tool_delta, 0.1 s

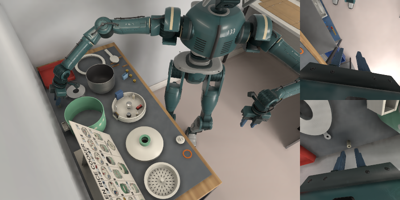R -462 980 725, -34 93 -16, 43 0 -90, 28. L 520 903 556, 0 100 0, 100 0 -7, 40. Base. Camera 1046, 4 79 61, 100 -5 0

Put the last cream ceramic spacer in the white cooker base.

R501501503500500500500 L500500500500500500500 B500500500
